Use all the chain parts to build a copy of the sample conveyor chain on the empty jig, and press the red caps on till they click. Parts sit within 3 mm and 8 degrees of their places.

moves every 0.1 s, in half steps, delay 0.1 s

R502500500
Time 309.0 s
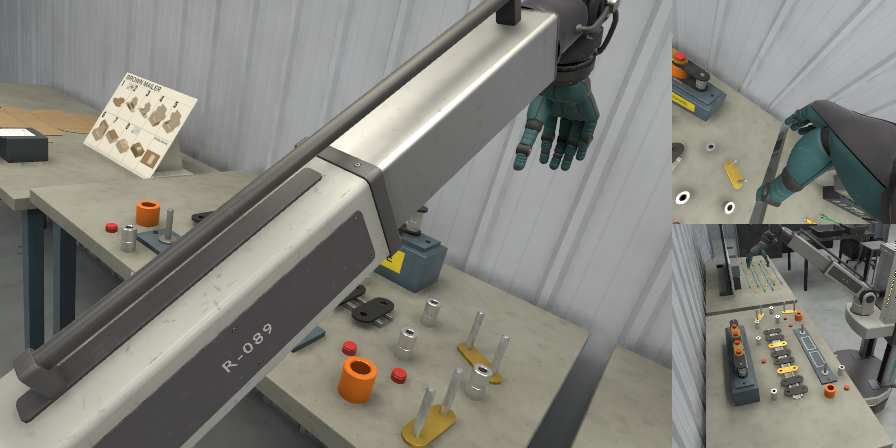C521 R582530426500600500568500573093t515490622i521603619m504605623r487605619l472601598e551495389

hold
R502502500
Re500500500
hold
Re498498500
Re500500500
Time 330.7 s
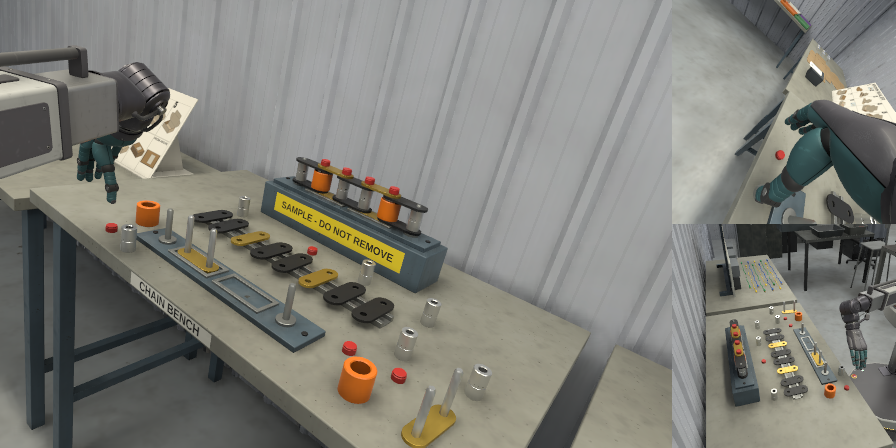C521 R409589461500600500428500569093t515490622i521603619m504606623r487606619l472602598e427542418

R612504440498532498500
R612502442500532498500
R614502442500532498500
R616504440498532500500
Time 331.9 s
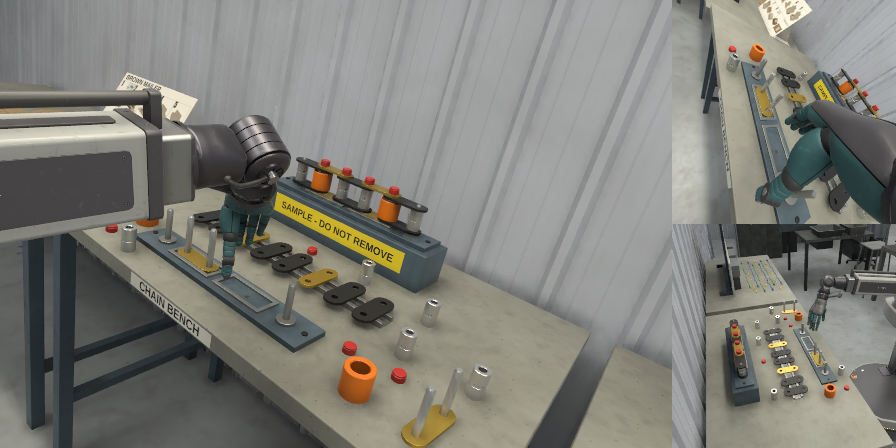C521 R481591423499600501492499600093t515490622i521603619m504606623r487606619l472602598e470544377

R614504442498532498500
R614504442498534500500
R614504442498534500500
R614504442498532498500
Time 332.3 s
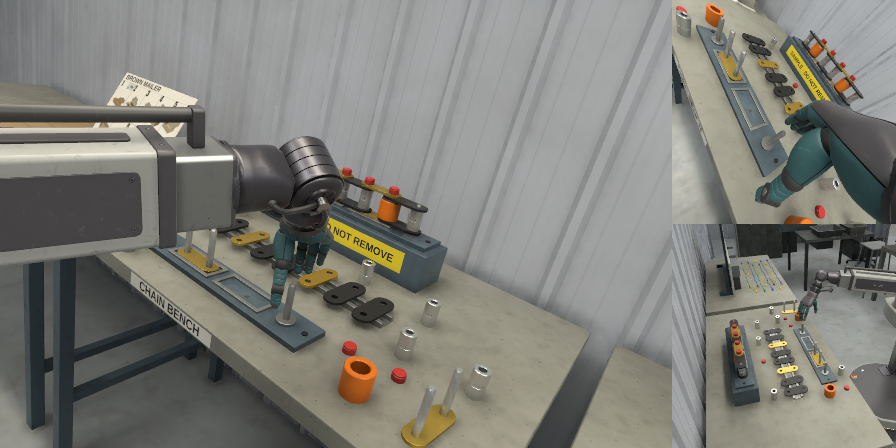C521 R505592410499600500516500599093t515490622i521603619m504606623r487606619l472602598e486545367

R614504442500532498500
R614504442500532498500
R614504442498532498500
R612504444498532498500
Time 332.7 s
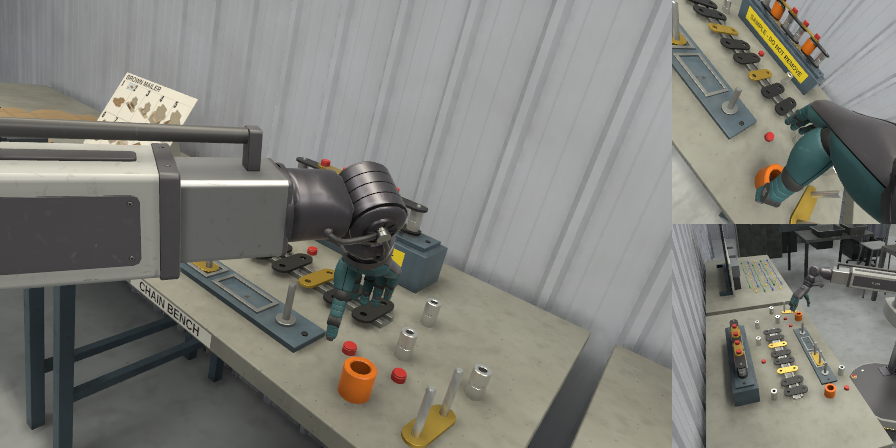C521 R529593397499600500539500592093t515490622i521603619m504606623r487606619l472602598e501545358

R604504448500530498500
R594502452498528498500
R580502460498522498500
R564502470500518498500
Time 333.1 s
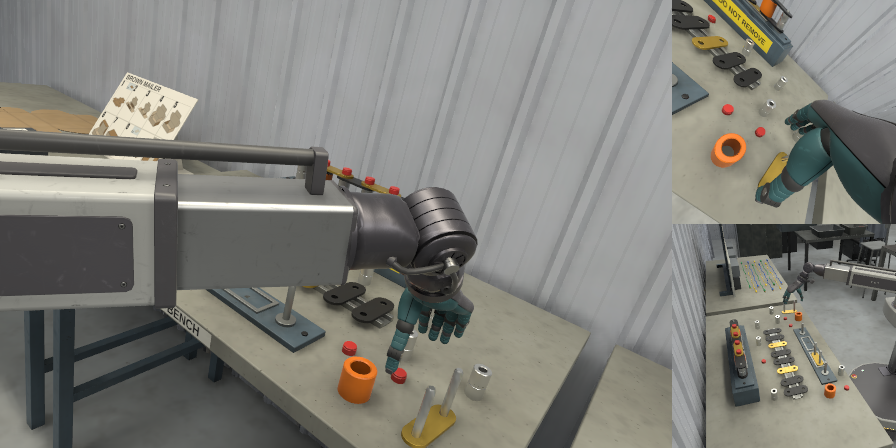C521 R550593385499600500558500582093t515490622i521603619m504606623r487606619l472602598e515545352

R536502484
R512500496498504500500
R502500500
hold
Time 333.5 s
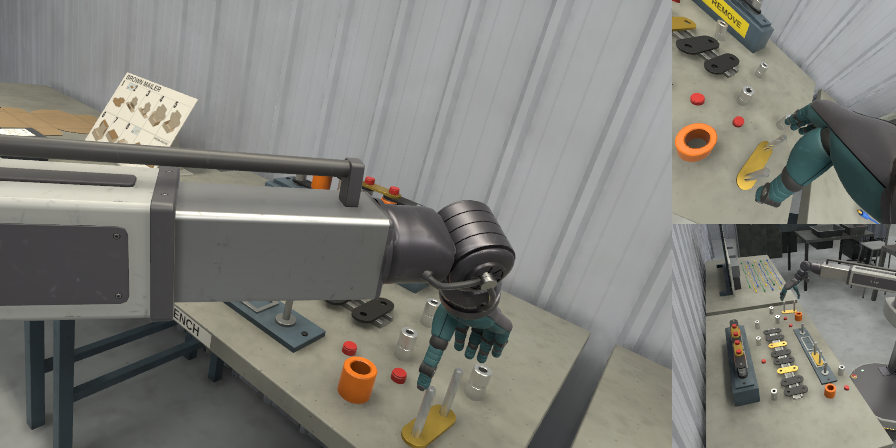C521 R557593382499600500563500578093t515490622i521603619m504606623r487606619l472602598e519545351

hold
hold
R500502504
hold
hold
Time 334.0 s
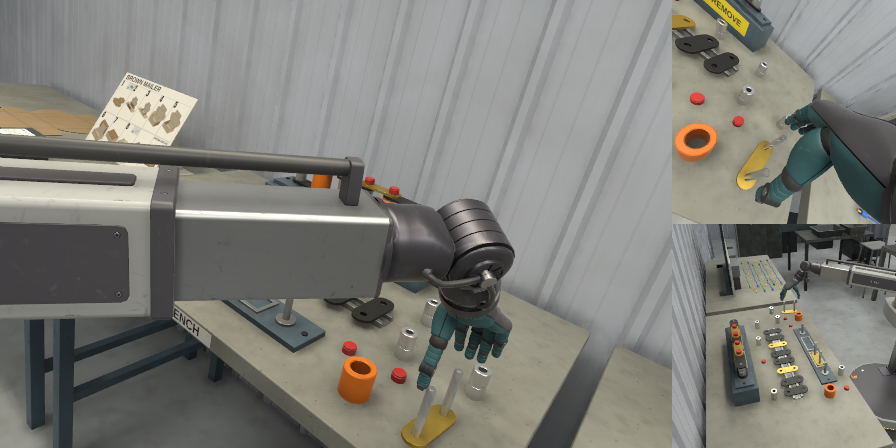C521 R557594382500600500563500578093t515490622i521603619m504606623r487606619l472602598e518545351

R500500502
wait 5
R504520500t500504500i500497501m500496500r500496500l500498501
R504538502t500508500i500494502m500493500r500492500l500495503
R504544502500498500500t500510500i500491503m500490500r500490500l500493504
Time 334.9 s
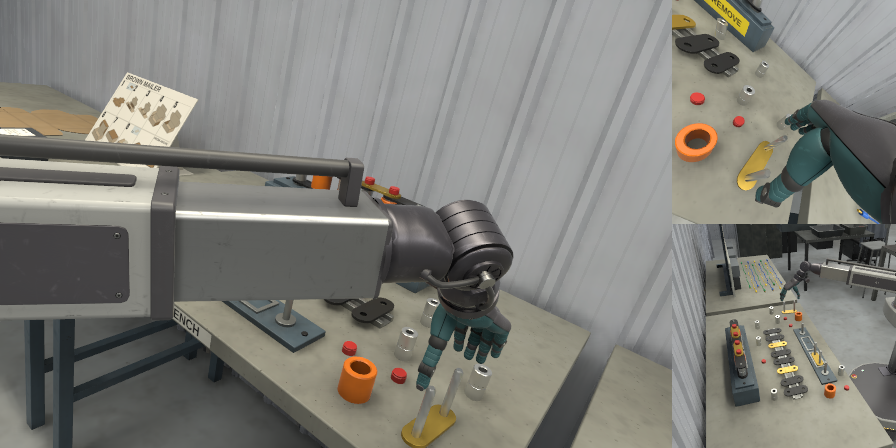C521 R557597382500600500563501578093t516492622i521602619m504604623r487604619l472601599e519549351

R504536502t499511500i500490503m500489500r500489500l500493503
R502522500t499511500i500489502m500489500r500489500l501493503
Rt500512500i500489501m500502500r500489500l501493503
Rt500499500i500489501r500489500
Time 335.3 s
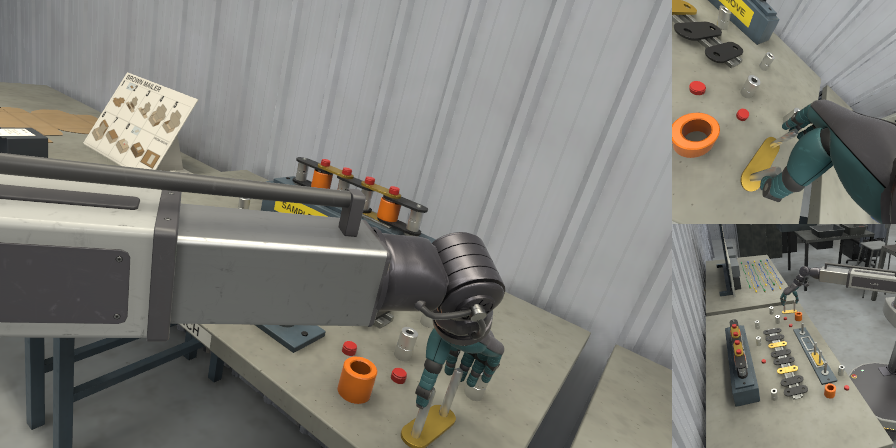C521 R557603382500600500562500578076t515502622i521590623m504596623r488590619l472592603e519553351

Rr500490500l500494502
Ri500494500r500495500l500492502
Ri500497500r500496500l500496501
hold
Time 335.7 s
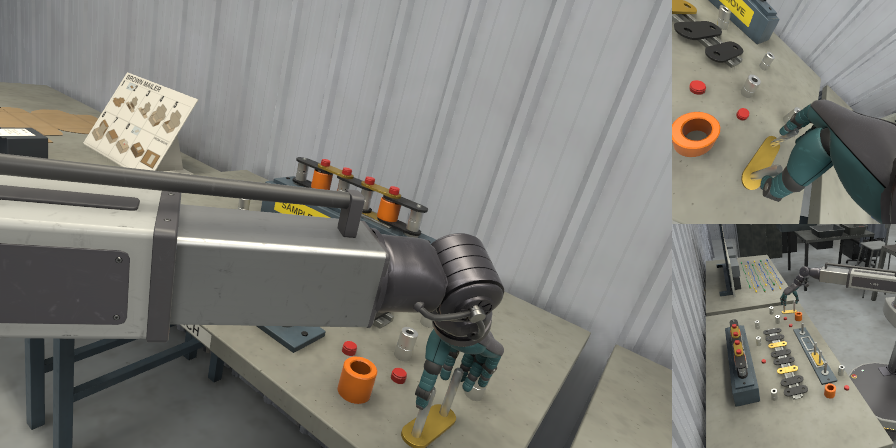C521 R557603382500600500562500578073t515501622i521580623m504599623r488580619l472584606e519553351

Rt500505500m500499500r500505500l500503499
Rt500513500i500496500m500496500
Rt500502500i500499500m500497500r500499500l500501500
Rt500502500m500499500r500501500
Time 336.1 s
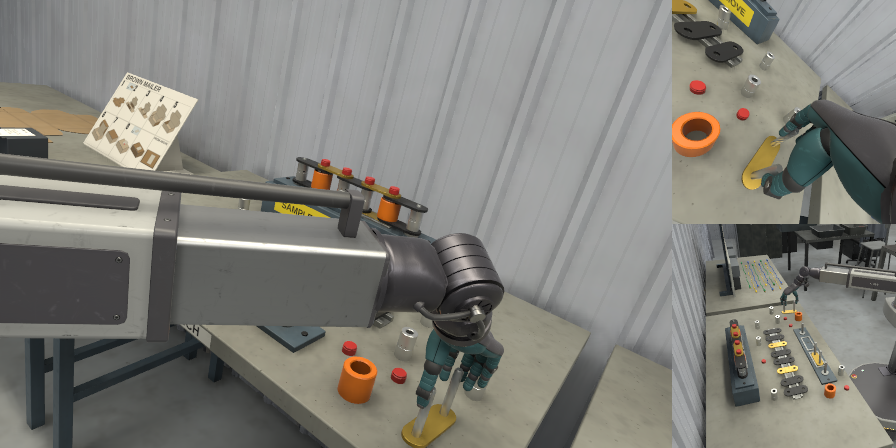C521 R557603382500600500562500578068t516506622i521577623m504599623r488583620l472585605e519553351

Rt500508500i500498500m500496501
Rt500518498i500493499m500494500
Rt500522498i499490499m500492501
Rm500490500
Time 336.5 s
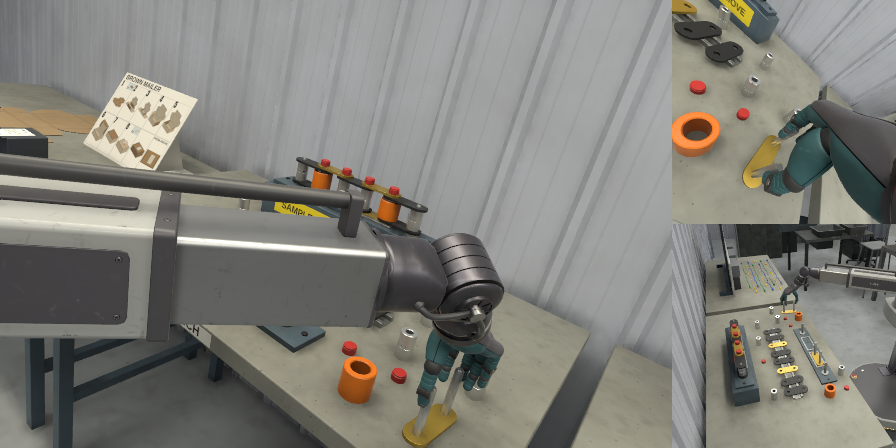C521 R557603382500600500562500578062t516510622i521571623m504602622r487583620l472585606e519553351

Rt500519498i500493499m501484501r500497500l500497501
Rm501482500
hold
R500494502i500498500r500498500
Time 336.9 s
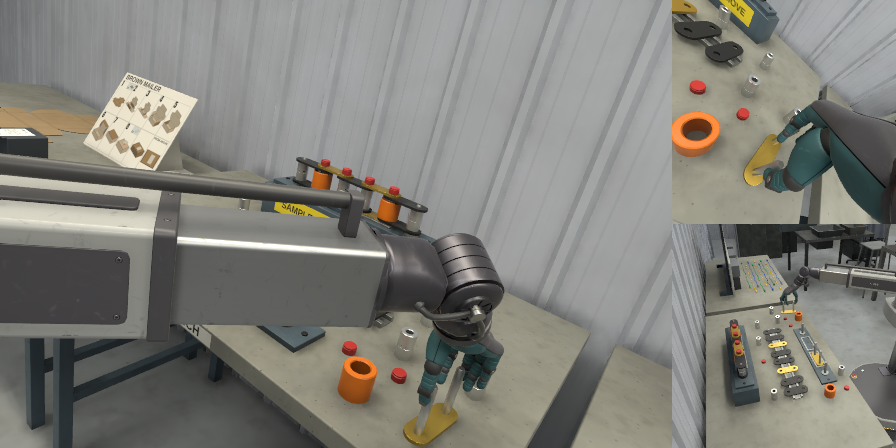C521 R557603382500600500562501578058t516511622i521565622m504602622r488581620l472582606e519553351

R500472502502508498500
R496446506502520498500
R478428518500528500500t499518497
R458422534500532500500
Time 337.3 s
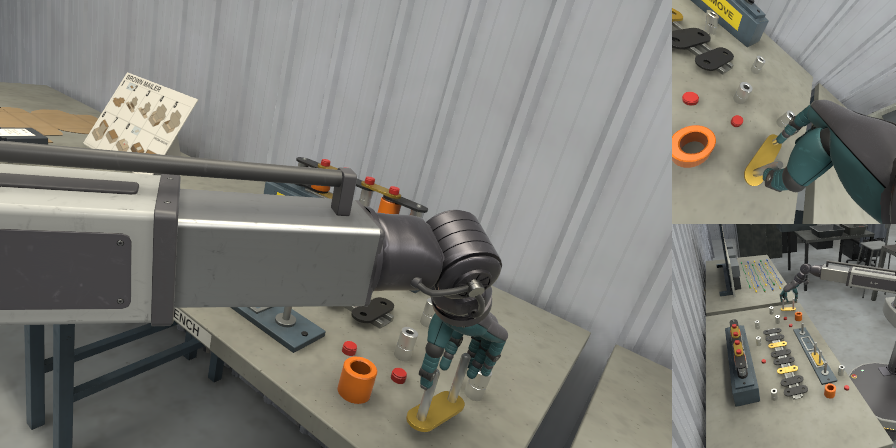C521 R555593384500600500572500570057t516511623i521563622m504602622r488580620l472582606e514545354

R436438552500536500500
R420460566498538500500
R410476574498538500500
R408480576500540500500
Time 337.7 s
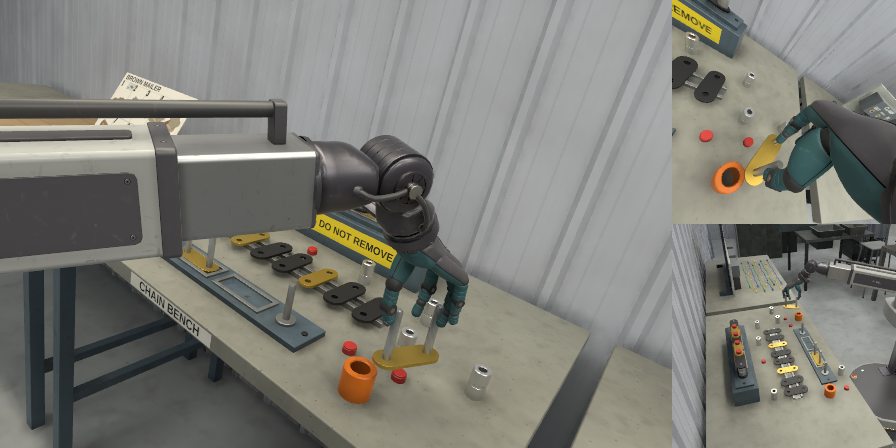C521 R539583397500600500588500547057t516511623i521563622m504602622r488580620l472582606e495537369

R410482576500540500500t498518497m501482501
R412484574500538502500
R410482574500538502500
R410482574500540502500
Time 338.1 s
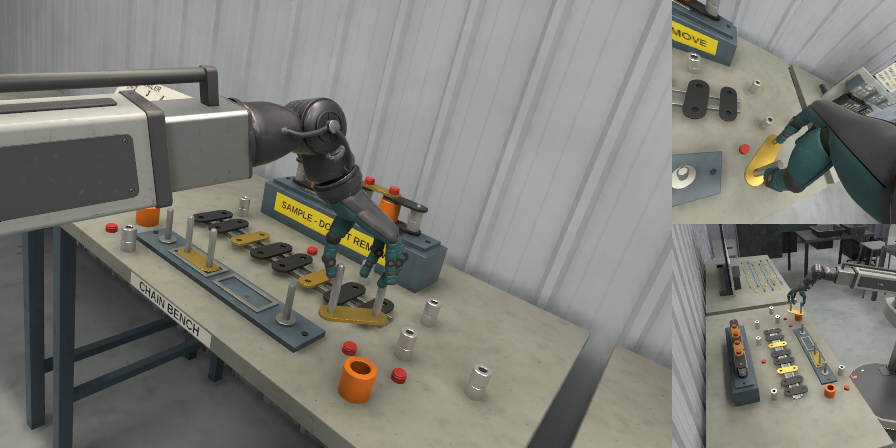C521 R519579413500600500598500519057t515511623i521563622m504603622r488580620l472582606e474534388

R412484574500540500500
R412484574500538500500
R410482576500538502500
R410486574500540504500
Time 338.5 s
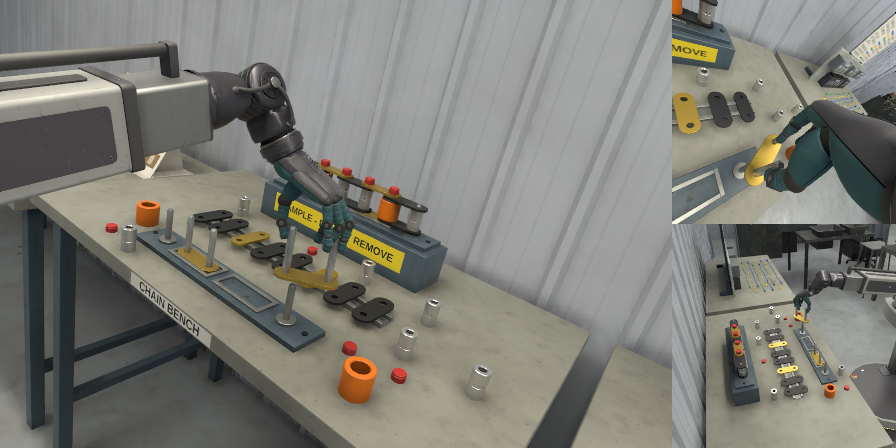C521 R499576429501600500599499489057t515511623i521563622m504603622r488580620l472582606e457531408

R414504572500540502500
R422528566500538502500
R448558546500534504500
R474578524500532504500
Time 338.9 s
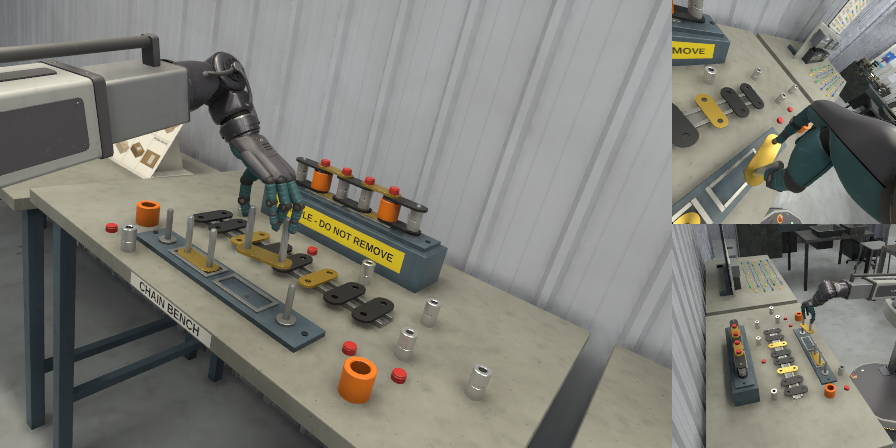C521 R483582443501600501592500461057t515511623i521563622m504603622r488580620l472582606e445536427

R492578508500528502500
R500564502498522502500
R502536498498512502500
hold
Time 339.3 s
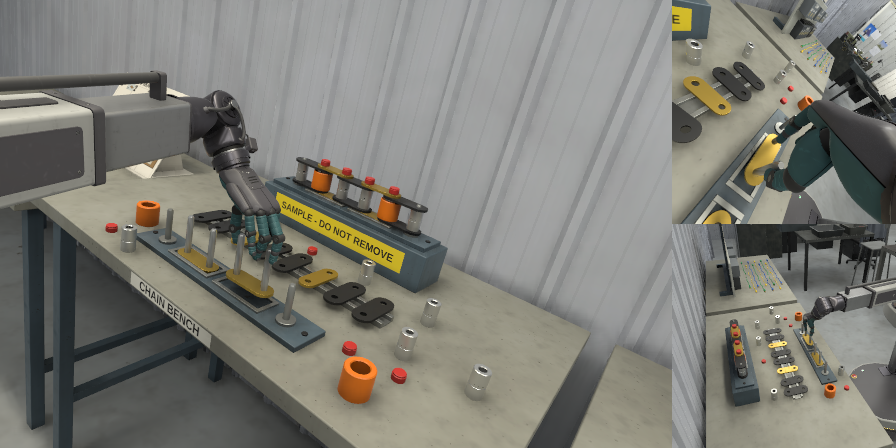C521 R481595444500600500585500447057t515511623i521563622m504603622r488580620l472582606e446547432

hold
hold
hold
hold
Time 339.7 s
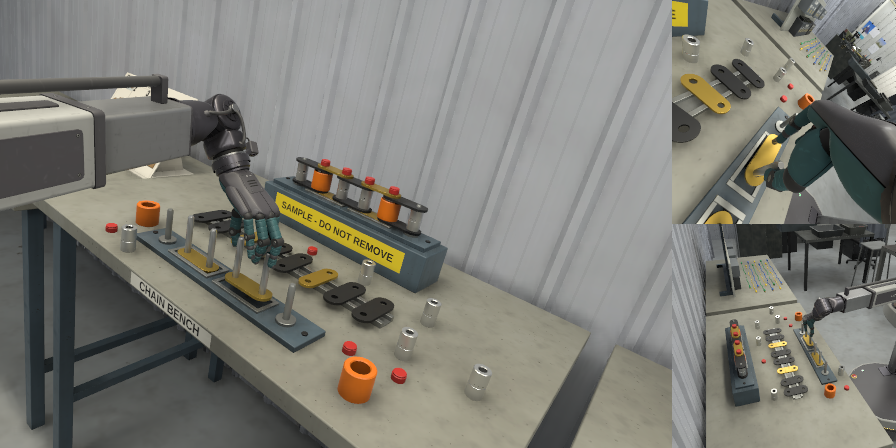C521 R481595444500600500585500447057t515511623i521563622m504603622r488580620l472582606e446547432

R504498498
hold
hold
Rm501480501
hold
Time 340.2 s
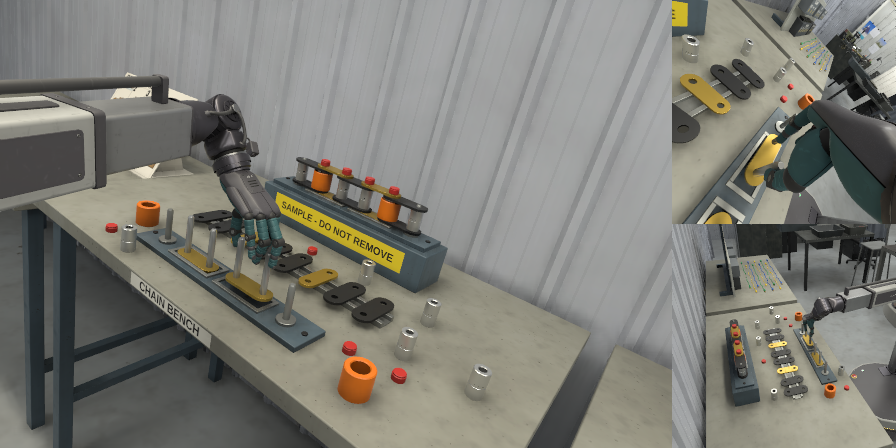C521 R482595444500600500585500447057t515511623i521563622m504602622r488580620l472582606e446547432

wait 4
R502496498506502506500
R502496498512502514500
R504496498514502516500
R504496498512504514500
